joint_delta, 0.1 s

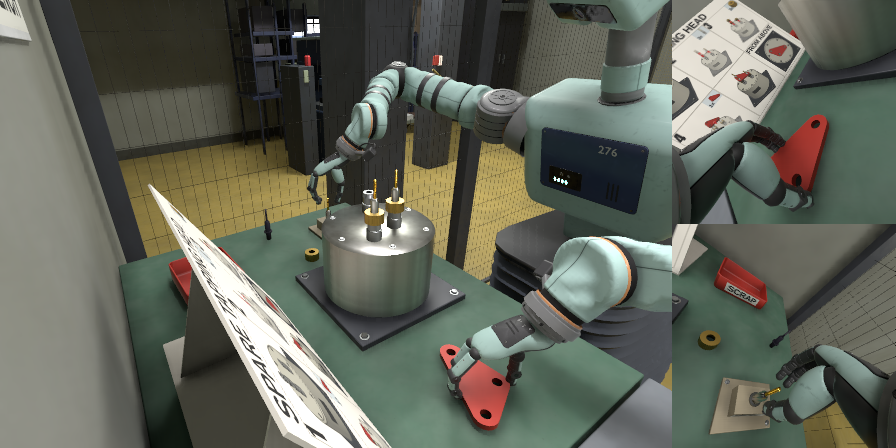R joints 87 98 -74 127 85 -87 114, 506 -357 90, 0 1 -100, 87 -49 -1, 30, tips 13 18 105, 18 61 105, 3 60 105. L joints 90 73 -84 122 67 -61 83, 527 160 17, -1 -3 -100, -94 34 0, 64, tips 13 -3 105, 18 -79 105, 4 -79 106. Torso joints 144. Base. Camera 848 387 429, -39 -81 -44, -89 45 -3

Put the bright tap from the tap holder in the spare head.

R493498497501489506504501t500499500m500500500 L500500500500500500500485t502467495i499522499m500512499 B500500500
